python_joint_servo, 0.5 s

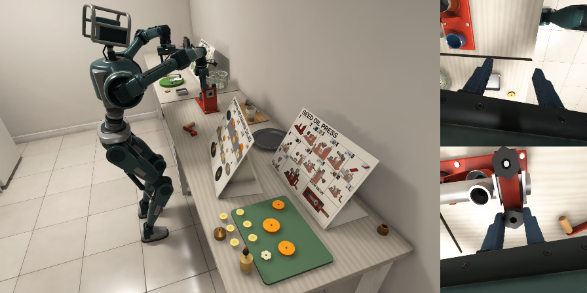R joints 111 2 -112 67 -62 80 54, 510 23 178, 0 0 -100, 8 -100 0, 28. L joints 120 51 -88 119 118 -102 -30, 344 186 290, 0 0 -100, -98 20 0, 62. Torso joints 396. Base. Camera 82 -1529 785, 26 79 -55, 94 -35 -5
right.servo_j([1.940, 0.035, -1.952, 1.173, -1.076, 1.403, 0.940])
right.gripper.move(0.028)
left.servo_j([2.086, 0.886, -1.542, 2.071, 2.068, -1.780, -0.527])
left.gripper.move(0.062)
torso.move(0.396)
base.move(0.000, 0.000, 0.000)

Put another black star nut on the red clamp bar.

right.servo_j([1.979, 0.011, -2.031, 1.166, -1.001, 1.355, 1.654])
right.gripper.move(0.022)
left.servo_j([2.084, 0.885, -1.544, 2.068, 2.066, -1.780, -0.529])
